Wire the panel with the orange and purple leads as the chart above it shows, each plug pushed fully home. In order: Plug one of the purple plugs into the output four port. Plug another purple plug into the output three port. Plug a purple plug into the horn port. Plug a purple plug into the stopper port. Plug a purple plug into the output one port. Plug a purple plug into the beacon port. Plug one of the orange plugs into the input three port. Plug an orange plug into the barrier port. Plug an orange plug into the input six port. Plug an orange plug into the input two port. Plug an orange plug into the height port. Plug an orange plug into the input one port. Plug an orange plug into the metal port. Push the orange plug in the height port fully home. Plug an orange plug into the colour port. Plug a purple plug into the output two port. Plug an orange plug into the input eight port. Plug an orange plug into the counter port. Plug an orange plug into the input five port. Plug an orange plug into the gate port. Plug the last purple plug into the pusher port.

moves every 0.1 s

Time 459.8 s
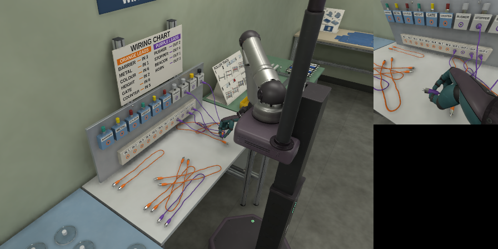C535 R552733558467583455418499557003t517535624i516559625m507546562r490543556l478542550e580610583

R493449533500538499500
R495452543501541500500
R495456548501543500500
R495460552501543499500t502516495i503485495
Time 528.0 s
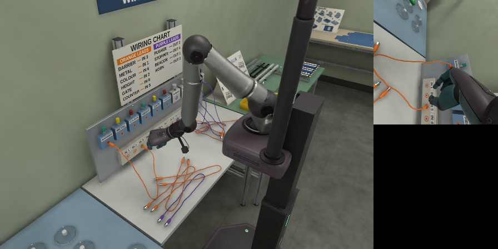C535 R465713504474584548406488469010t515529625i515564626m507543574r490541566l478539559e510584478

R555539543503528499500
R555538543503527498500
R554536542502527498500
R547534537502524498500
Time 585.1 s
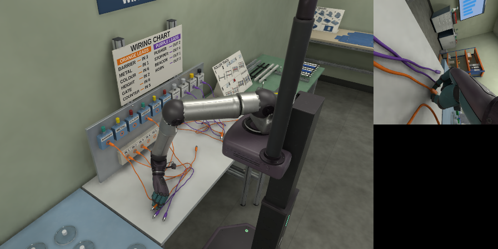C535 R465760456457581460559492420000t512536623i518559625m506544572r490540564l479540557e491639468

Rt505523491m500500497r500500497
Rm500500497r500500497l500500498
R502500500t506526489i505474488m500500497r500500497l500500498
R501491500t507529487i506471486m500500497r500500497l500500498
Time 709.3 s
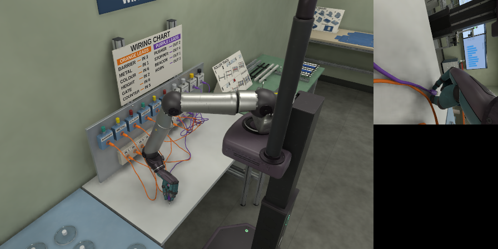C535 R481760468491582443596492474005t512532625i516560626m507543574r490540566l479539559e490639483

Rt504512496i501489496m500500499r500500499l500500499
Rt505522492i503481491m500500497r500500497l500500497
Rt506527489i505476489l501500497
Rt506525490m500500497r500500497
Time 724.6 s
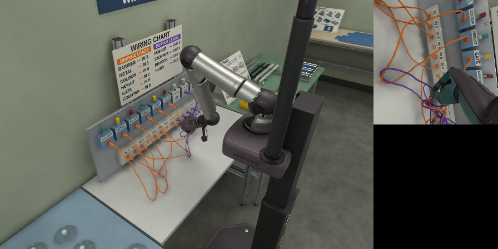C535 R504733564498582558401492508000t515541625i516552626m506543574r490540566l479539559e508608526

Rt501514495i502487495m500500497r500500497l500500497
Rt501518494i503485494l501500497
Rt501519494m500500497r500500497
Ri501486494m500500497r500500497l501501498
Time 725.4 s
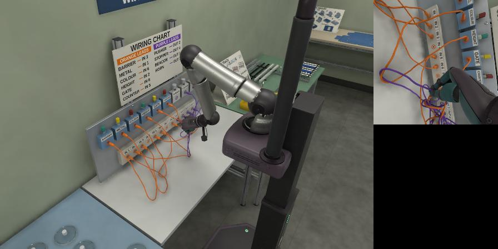C535 R504732564498582558401492508000t514543625i523547624m506543567r490540559l479540554e508608526

R502475501500500496500t502520493i495488495m500500497r500501498l500501498
R504472500500500496500i498486493m500500497r500501498l500501498
R504472499499500496500
R505473497499500495500m500501498r499501499l500501499
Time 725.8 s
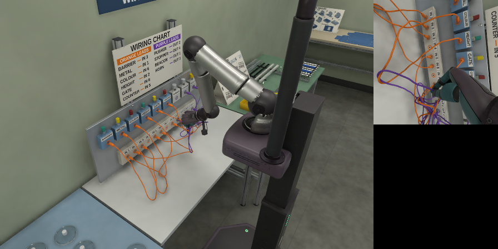C535 R505723564502582557400497508000t510545625i519549625m506544565r490541557l478541551e511597521

R507475493499500494500m500501498
R511478488500500493500t506518494r500501499
R515483483500500493500r500502499
R518488481499500492500
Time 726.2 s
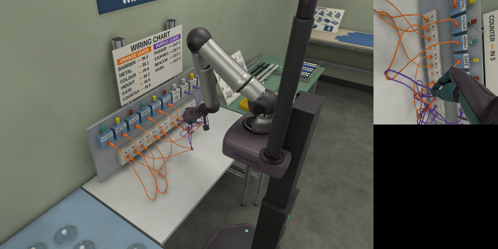C535 R509716560508582557400505508000t510545625i519549625m506545564r490542556l478542551e515587515

R520492479499501492500
R520494477499500492500
R520495475499500492500
R520494475499500492500
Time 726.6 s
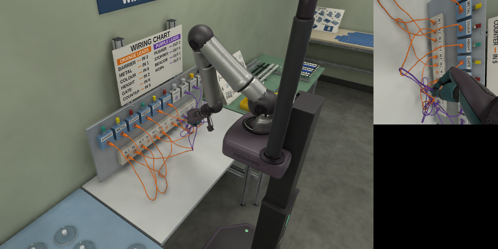C535 R515714552516581556401514508000t510545625i519549625m506545564r490543556l478542551e516582508

R521494475499500492500
R522494475500500492500
R520494476500500493500
R517495479499500494500
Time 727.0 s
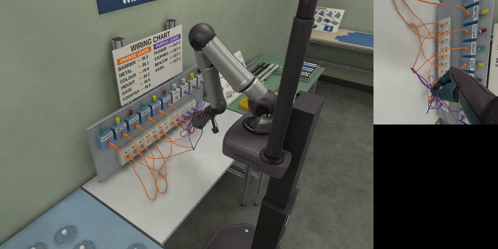C535 R522712544523580556403523508000t510545625i519549625m506545564r490543556l478542551e516579501

R512496486499500496500
hold
hold
hold
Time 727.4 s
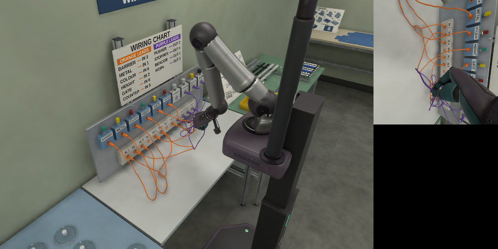C535 R524711541525579555404526507000t510545625i519549625m506545564r490543556l478542551e517578498

R508498502500504499500
R514495503500508498500
R521494504500511498500
R523494504500512498500
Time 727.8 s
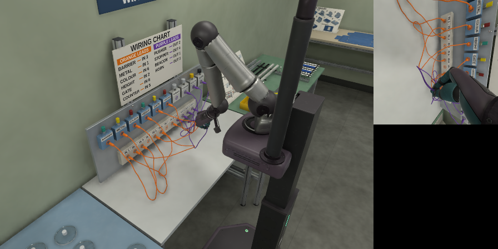C535 R529710542532579553405528516000t510545625i519549625m506545564r490543556l478542551e518576497

R525495505499513498500
R525495505499513497500
R525494505499513497500
R525494504499513497500
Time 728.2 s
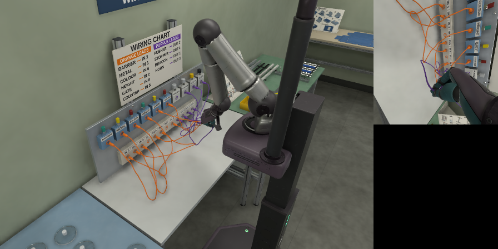C535 R537708543542578546410531530000t510545625i519548625m506545564r490543556l478542551e520574497

R524493505500513498500
R522493506499513498500
R521494506499512498500
R519495505499511498500
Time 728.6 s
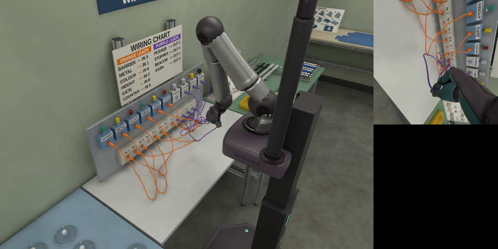C535 R545706545550577539416533543000t510545625i519548625m506545564r490543556l478542551e523572496

R514496503
hold
hold
R502500500
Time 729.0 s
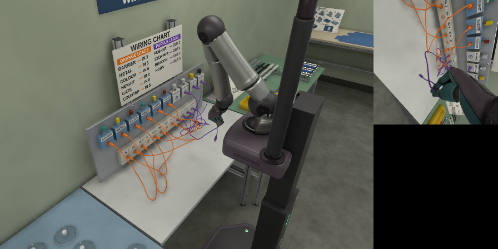C535 R547706546552577536418534546000t510545625i519548625m506545564r490543556l478542551e524572496

hold
hold
hold
hold
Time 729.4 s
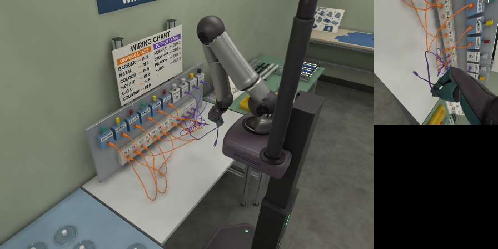C535 R547706546553577536418534546000t510545625i519548625m506545564r490543556l478542551e524572496

hold
hold
hold
hold
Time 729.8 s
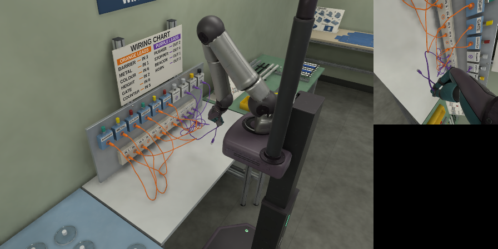C535 R547706546553577536418534546000t510545625i519548625m506545564r490543556l478542551e524572496

hold
hold
hold
hold
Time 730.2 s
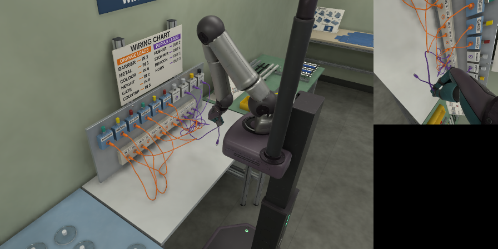C535 R547706546553577536418534546000t510545625i519548625m506545564r490543556l478542551e524572496

hold
hold
hold
hold
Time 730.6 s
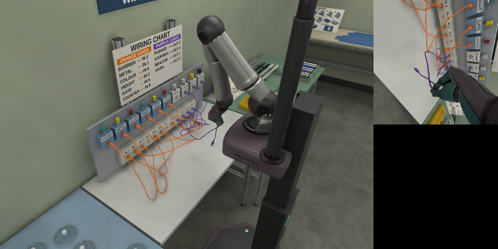C535 R547706546553577536418534546000t510545625i519548625m506545564r490543556l478542551e524572496

hold
hold
hold
hold
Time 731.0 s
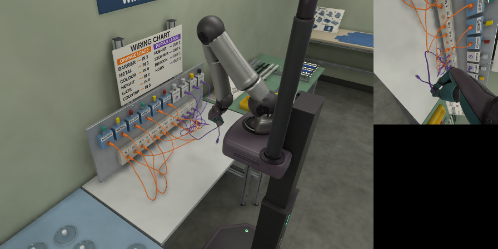C535 R547706546553577536418534546000t510545625i519548625m506545564r490543556l478542551e524572496

hold
hold
hold
hold
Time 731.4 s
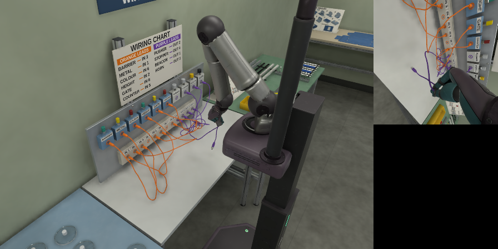C535 R547706546553577536418534546000t510545625i519548625m506545564r490543556l478542551e524572496

hold
hold
hold
hold
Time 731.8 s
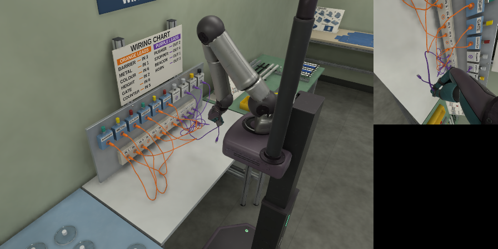C535 R547706546553577536418534546000t510545625i519548625m506545564r490543556l478542551e524572496

hold
hold
hold
hold
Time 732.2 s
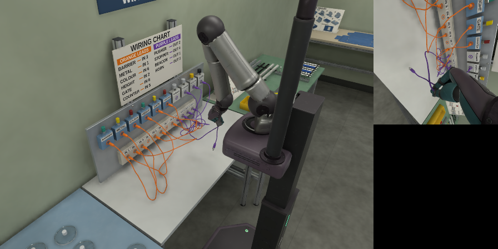C535 R547706546553577536418534546000t510545625i519548625m506545564r490543556l478542551e524572496

hold
hold
hold
hold
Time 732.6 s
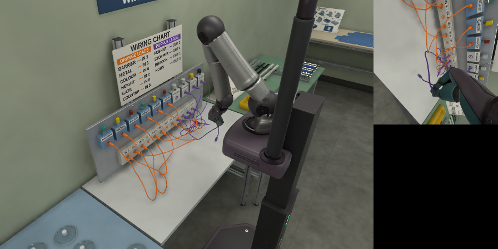C535 R547706546553577536418534546000t510545625i519548625m506545564r490543556l478542551e524572496

hold
hold
hold
hold
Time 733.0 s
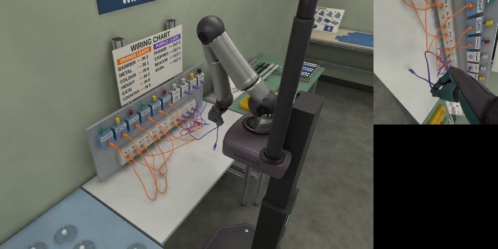C535 R547706546553577536418534546000t510545625i519548625m506545564r490543556l478542551e524572496

hold
hold
hold
hold
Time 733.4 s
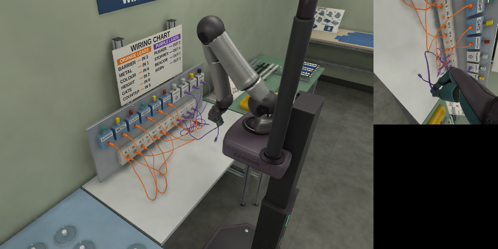C535 R547706546553577536418534546000t510545625i519548625m506545564r490543556l478542551e524572496

hold
hold
R497506506500499501500
R493513511501498501500
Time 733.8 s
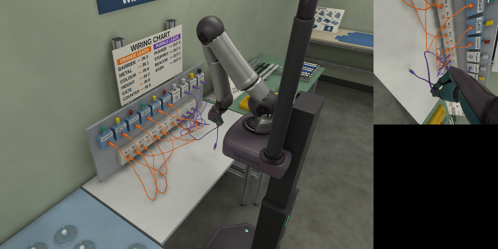C535 R547707546552577536418534546000t510545625i519548625m506545564r490543556l478542551e523572497

R489520516501497502500
R489524518501496502500
R488525518501496503500
R488526517501495503500
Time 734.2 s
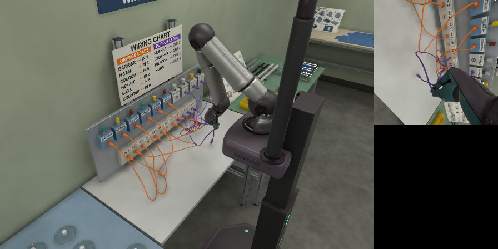C535 R542715553549578540415532543000t510545625i519548625m506545564r490543556l478542551e517581505

R486527509502495503500
R484529499502496504500
R483529487502496504500
R483529477502496505500
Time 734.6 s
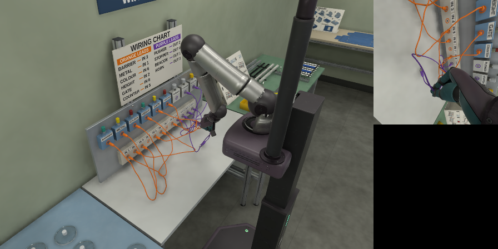C535 R536725552544579544412527539000t510545625i519548625m506545564r490543556l478542551e509592510

R484530471502496505500
R484531468502497505500
R485530467502497505500
R485530467502497505500
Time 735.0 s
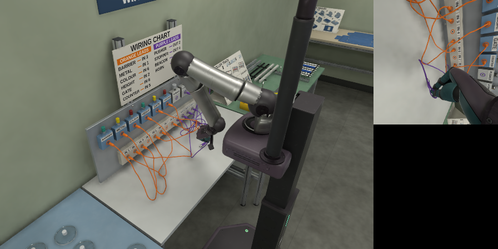C535 R530735541537580547409521536000t510545625i519548625m506545564r490543556l478542551e499606504

R485530467502497505500
R485531468502497504500
R484531469501497505500
R485531469501496505500
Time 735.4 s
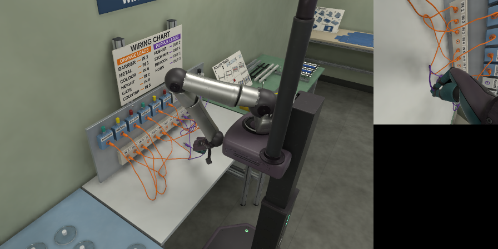C535 R524746530531581550407516533000t510545625i519548625m506545564r490543556l478542551e493620495

R485530470501496505500
R485530471502497504500
R487526474501497504500
R490522479501498504500
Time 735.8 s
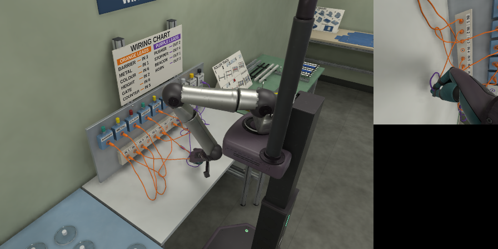C535 R519756521525581552405510529000t510545625i519548625m506545564r490543556l478542551e490632487

R495513487
hold
hold
hold
R507492504499500499500
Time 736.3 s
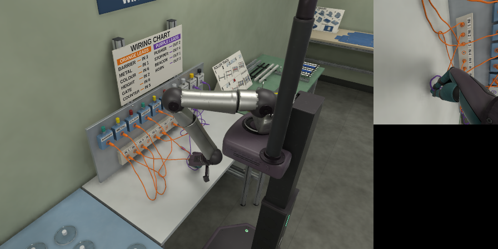C535 R517758518523582553405509529000t510545625i519548625m506545564r490543556l478542551e490636485

R513484508499501497500
R519475512499503496500
R522471513499504495500
R525469515498504494500
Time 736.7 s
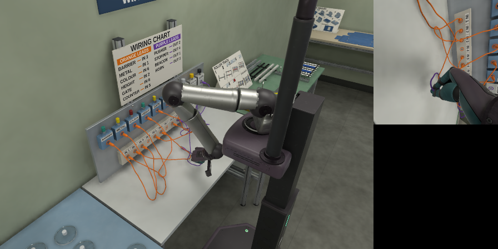C535 R522752522528581551406513531000t510545625i519548625m506545564r490543556l478542551e491629488

R526470516498504494500
R527471520498504494500
R527474521498504495500
R525476521498503495500
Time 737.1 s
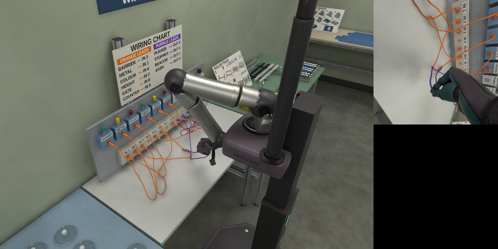C535 R531742528536580548408520535000t510545625i519548625m506545564r490543556l478542551e493618494

R523479520498503496500
R521480520498503496500
R520482521499503496500
R520484522499503496500
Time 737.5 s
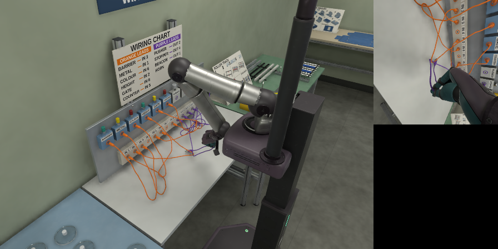C535 R539735535541579545411525538000t510545625i519548625m506545564r490543556l478542551e497610501

R520486523499502497500
R520486523498502497500
R520486523498503497500
R519485524498503497500
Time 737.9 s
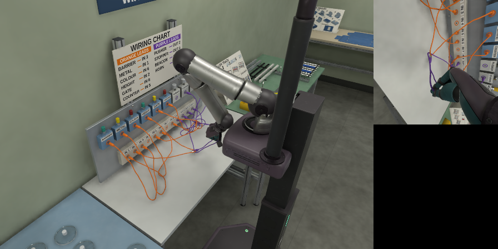C535 R545730542546578542413530540000t510545625i519548625m506545564r490543556l478542551e502604509

R518485524499503497500
R517486522499502497500
R515489519499502497500
R510492512
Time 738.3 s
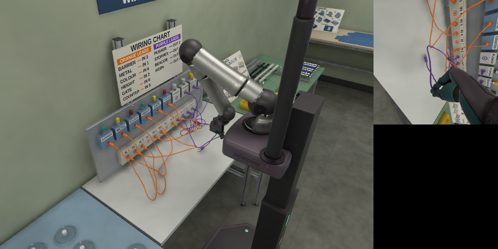C535 R551725550550577539415533542000t510545625i519548625m506546564r490543556l478542551e508598515

R505496506
hold
hold
R499507492
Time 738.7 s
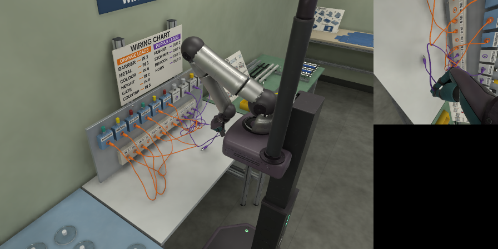C535 R552724551551577539416534542000t510545625i519548625m506546564r490543556l478542551e509596516

R497515484
R494523476
R491527473
R490530471
